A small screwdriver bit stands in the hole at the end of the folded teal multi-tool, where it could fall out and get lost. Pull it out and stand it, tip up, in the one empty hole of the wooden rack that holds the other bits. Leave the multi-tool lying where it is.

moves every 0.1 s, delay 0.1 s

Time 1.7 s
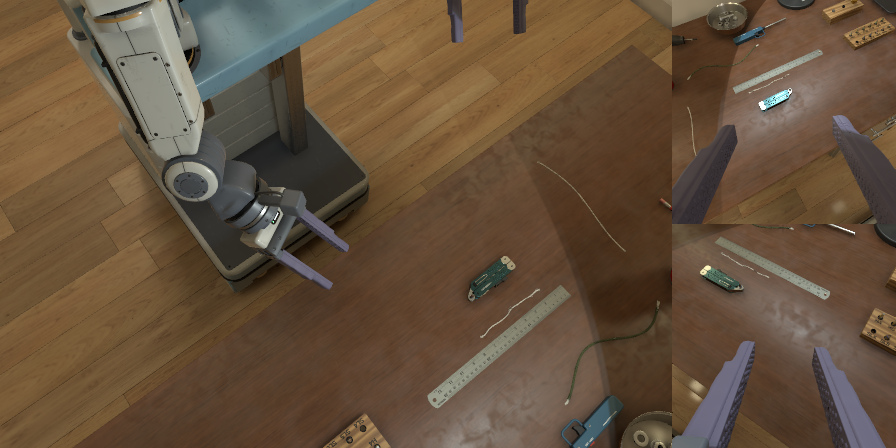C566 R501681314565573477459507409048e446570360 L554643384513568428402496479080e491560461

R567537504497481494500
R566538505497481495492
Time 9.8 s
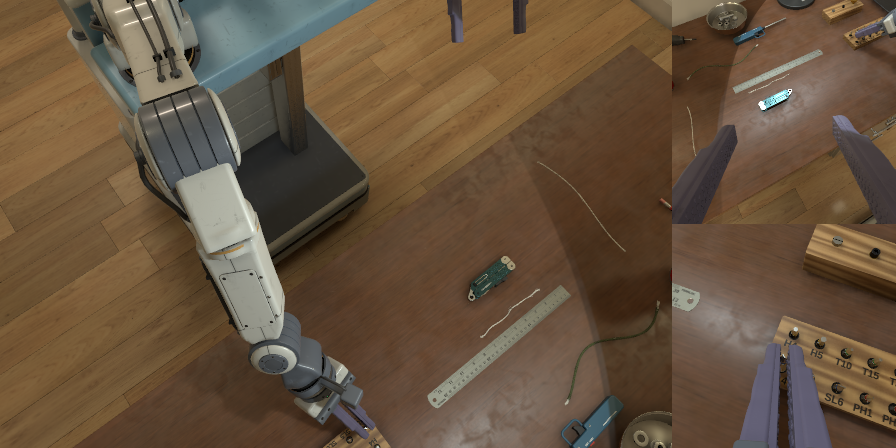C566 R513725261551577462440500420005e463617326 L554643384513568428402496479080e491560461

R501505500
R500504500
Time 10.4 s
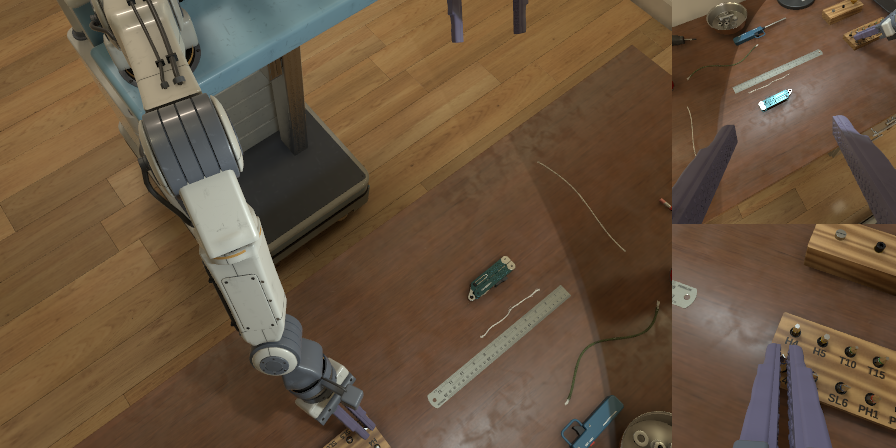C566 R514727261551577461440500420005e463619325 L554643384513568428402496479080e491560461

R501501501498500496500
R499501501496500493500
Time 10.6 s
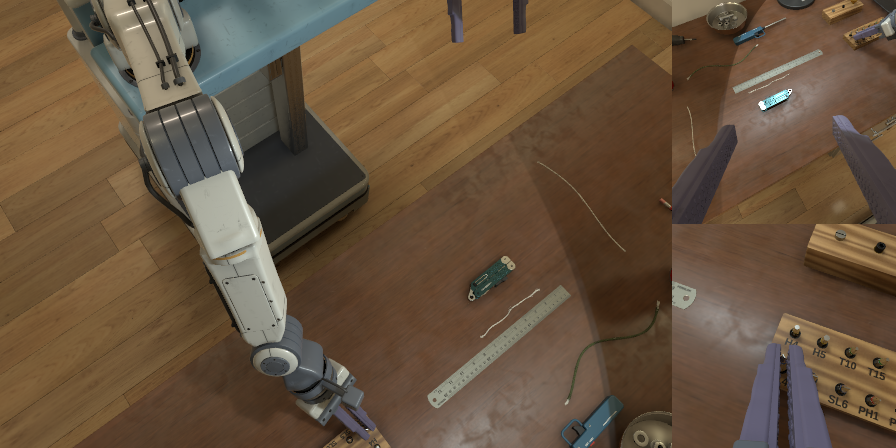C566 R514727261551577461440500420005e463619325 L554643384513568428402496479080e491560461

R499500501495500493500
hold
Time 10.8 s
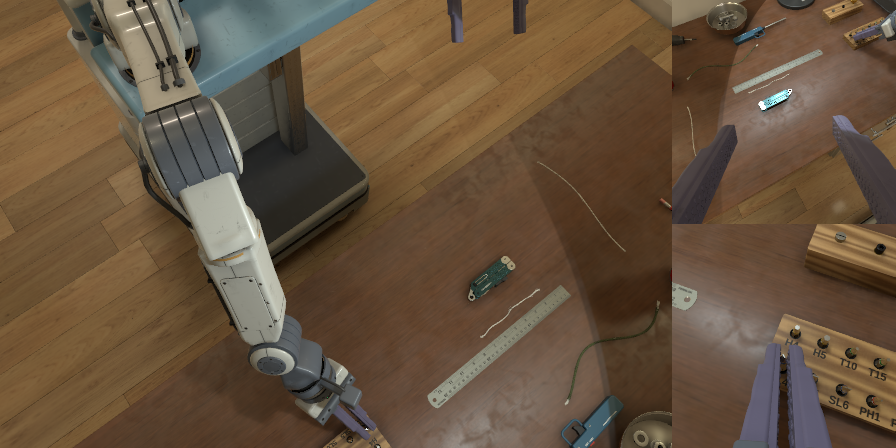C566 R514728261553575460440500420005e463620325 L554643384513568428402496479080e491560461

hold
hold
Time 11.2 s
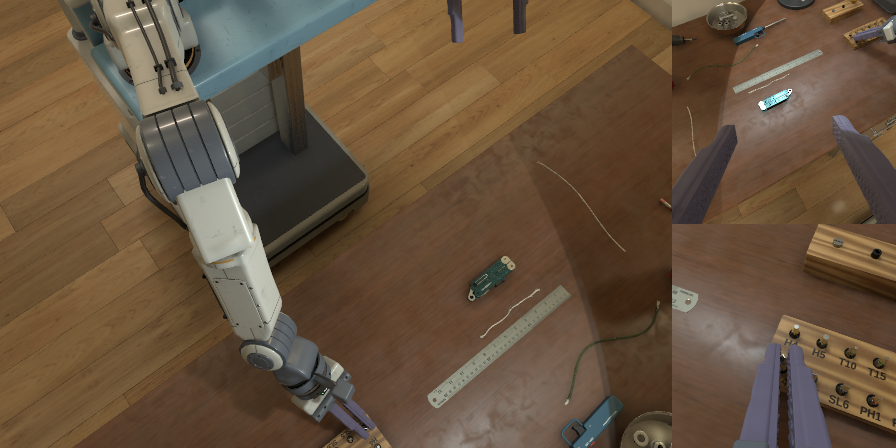C566 R514728261556571458440500420005e462620324 L554643384513568428402496479080e491560461

R500501501497500496500
R499502502494500492500
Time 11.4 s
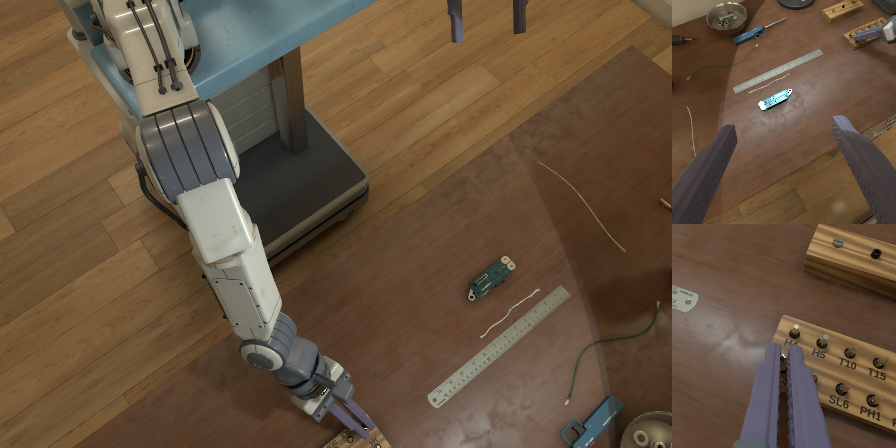C566 R514728261556571458440500420005e462620324 L554643384513568428402496479080e491560461

R498504502493500491500
R498504501494500492500
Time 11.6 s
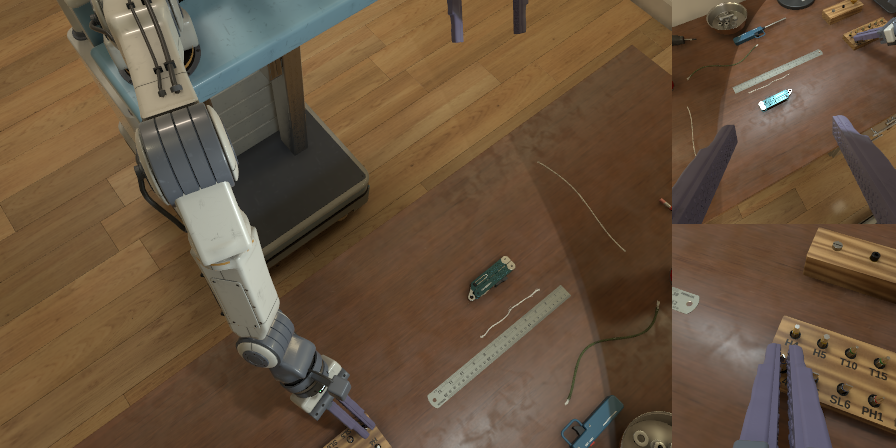C566 R514728262559567456440500420005e462621324 L554643384513568428402496479080e491560461

R499503500
hold
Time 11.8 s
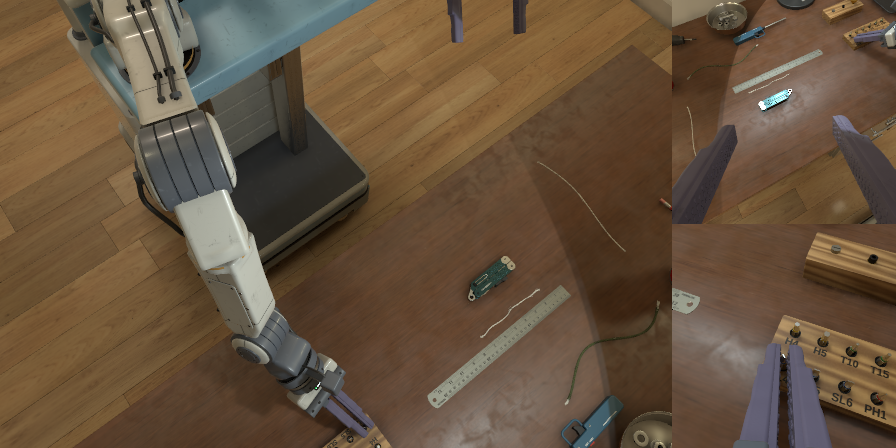C566 R513728262562563454440500420005e461623323 L554643384513568428402496479080e491560461

hold
R500501501
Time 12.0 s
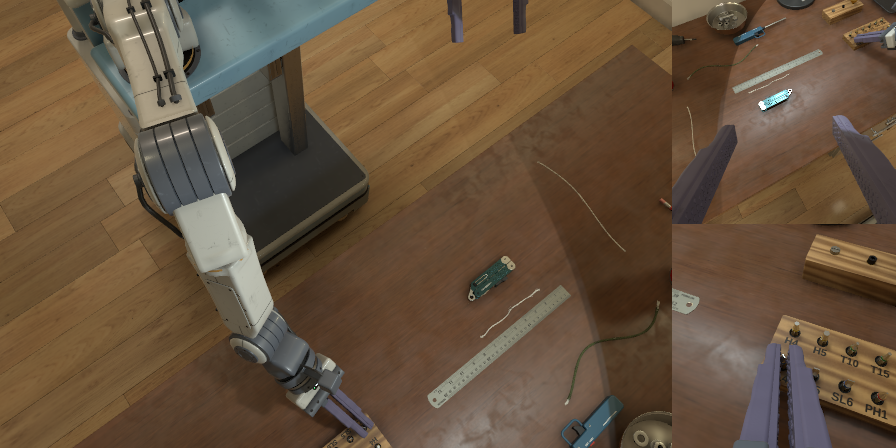C566 R513729262563562453440500420005e461624323 L554643384513568428402496479080e491560461

hold
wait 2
R500500500500500500510
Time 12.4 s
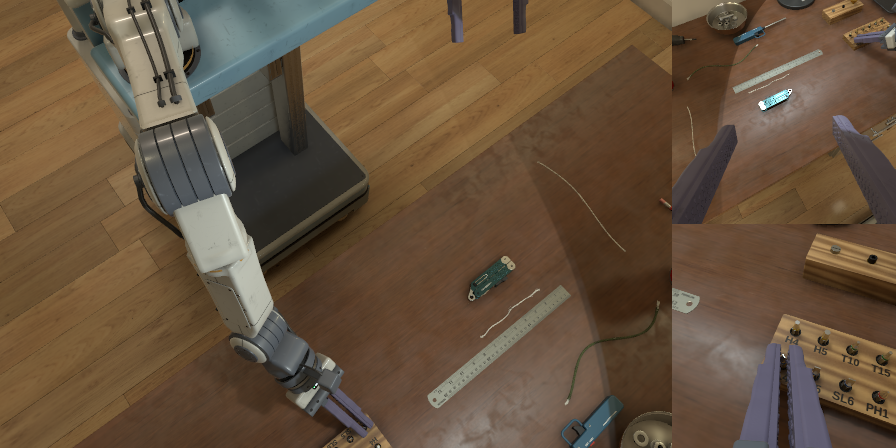C566 R513729262563562453440500420005e461624323 L554643384513568428402496479080e491560461

R500500500500500500509
hold
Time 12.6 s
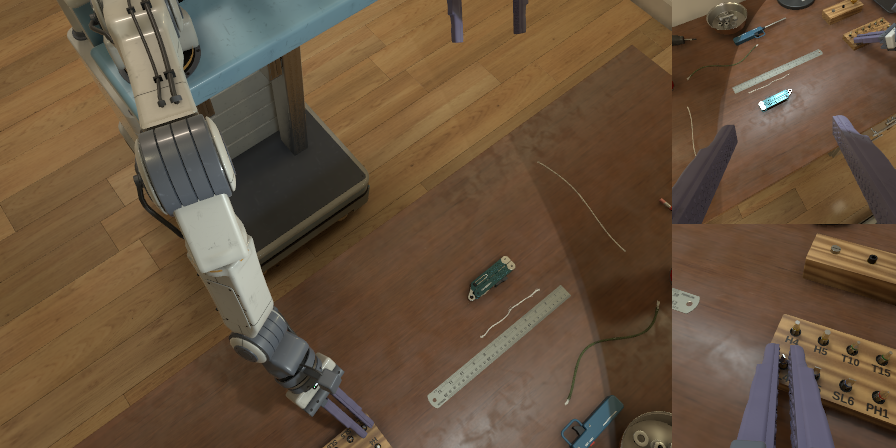C566 R513729262563562453440500420016e461624323 L554643384513568428402496479080e491560461

hold
R500499500
R500495500
R499490501
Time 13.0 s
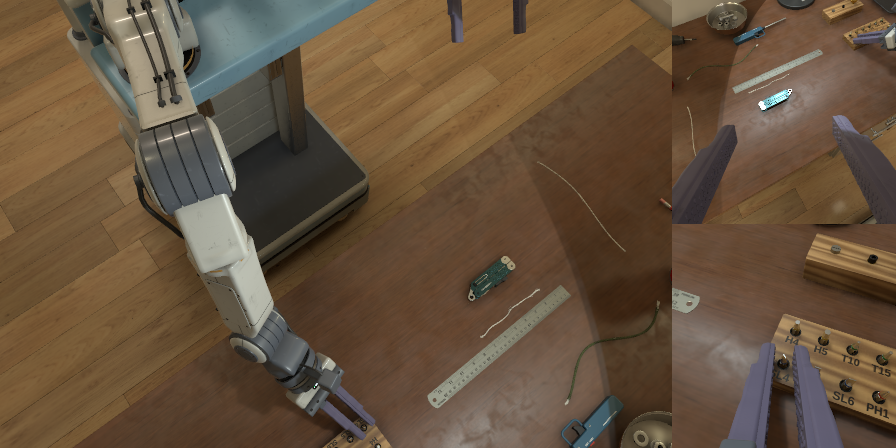C566 R513729262563562453440500420014e461624323 L554643384513568428402496479080e491560461

R497483502
R495477504500500500516
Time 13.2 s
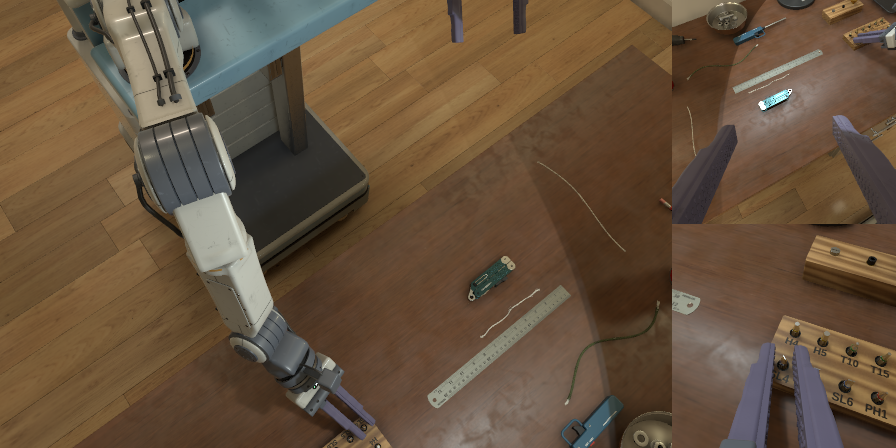C566 R513728262563562453440500420014e461623323 L554643384513568428402496479080e491560461

R489469507
R484465512500500500513
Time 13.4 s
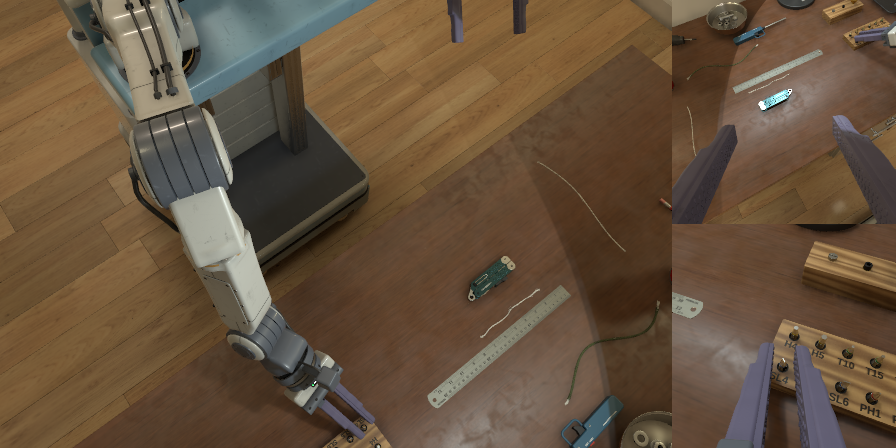C566 R513726262563562453440500420016e460620323 L554643384513568428402496479080e491560461

R479466516
R477470518500500500507
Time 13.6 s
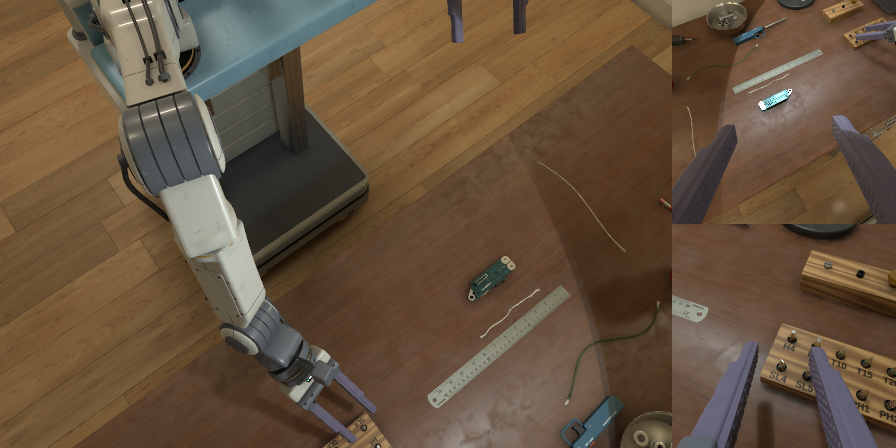C566 R511721263563562453440500420042e459615325 L554643384513568428402496479080e491560461

R478477516
R481482513
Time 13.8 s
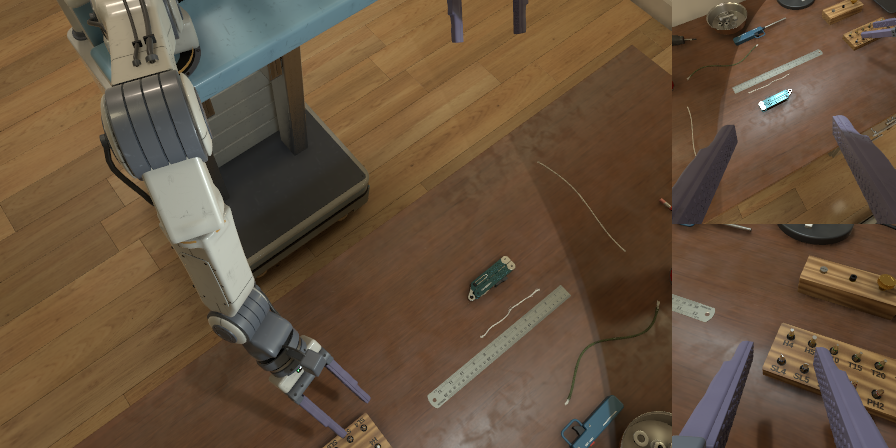C566 R507715267563562453440500420050e456609326 L554643384513568428402496479080e491560461

R488489509
hold
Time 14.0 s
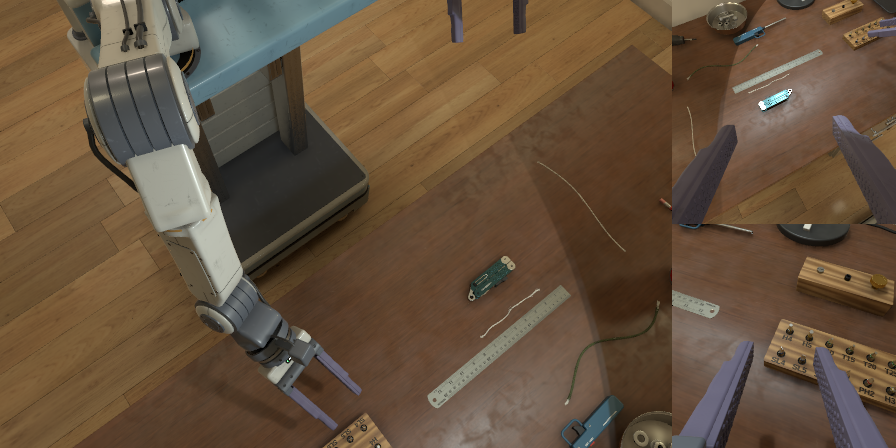C566 R504712269563562453440500420050e454605327 L554643384513568428402496479080e491560461

hold
hold
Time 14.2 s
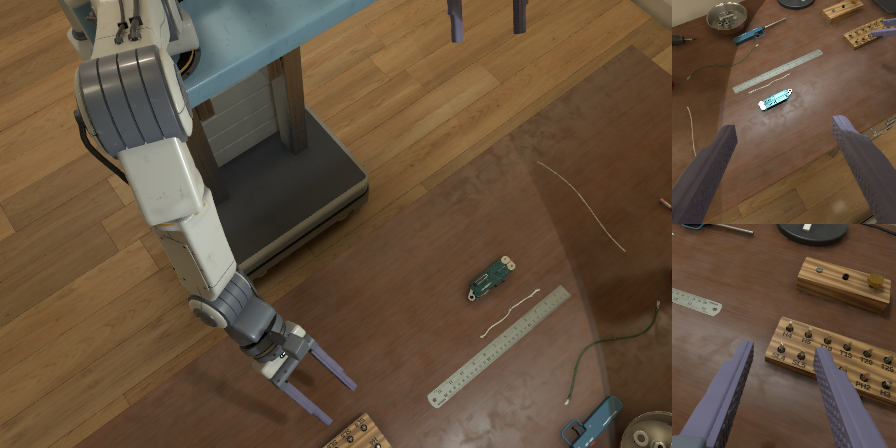C566 R502710270563562453440500420050e453604328 L554643384513568428402496479080e491560461

hold
hold
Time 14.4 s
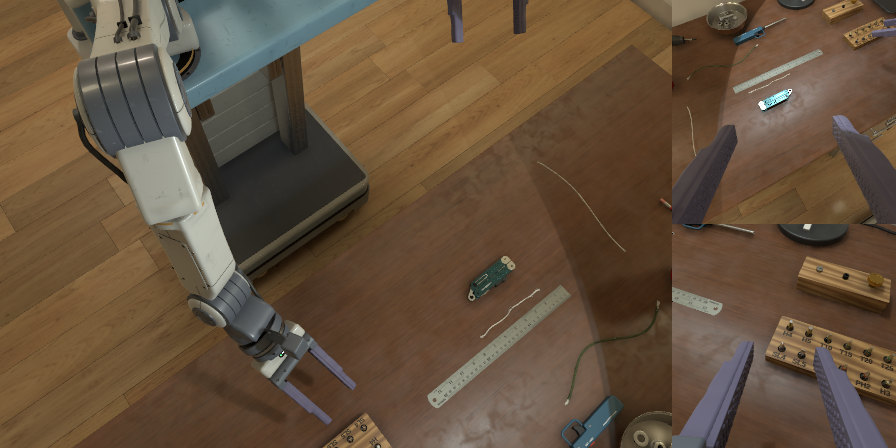C566 R502710270563562453440500420050e453603328 L554643384513568428402496479080e491560461

hold
hold
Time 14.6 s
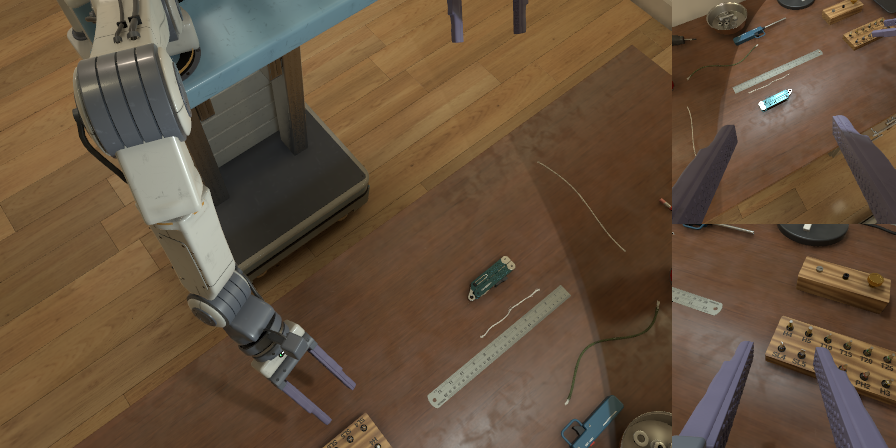C566 R502710270563562453440500420050e453603328 L554643384513568428402496479080e491560461

hold
hold
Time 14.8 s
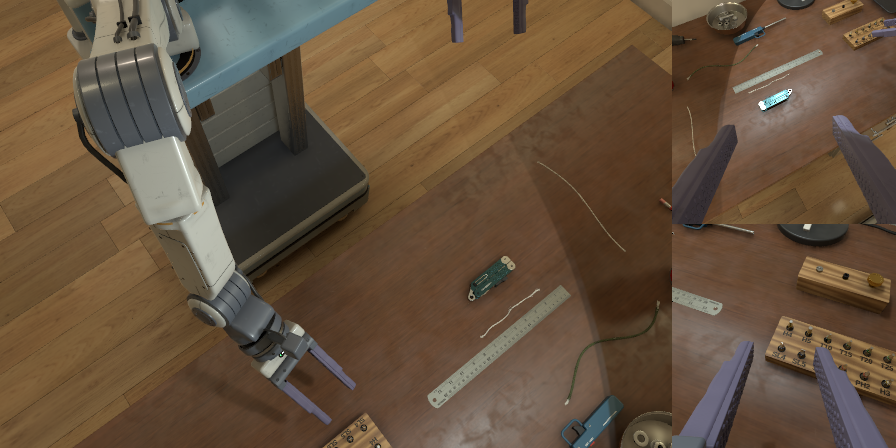C566 R502710270563562453440500420050e453603328 L554643384513568428402496479080e491560461

hold
hold
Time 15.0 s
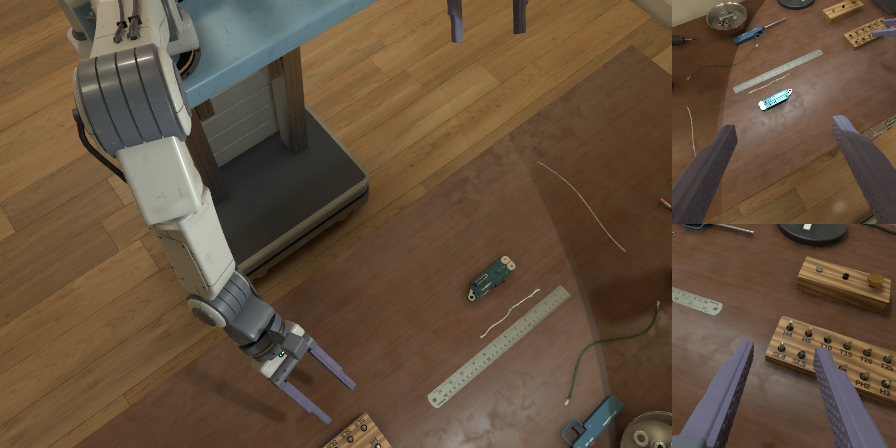C566 R502710270563562453440500420050e453603328 L554643384513568428402496479080e491560461

done
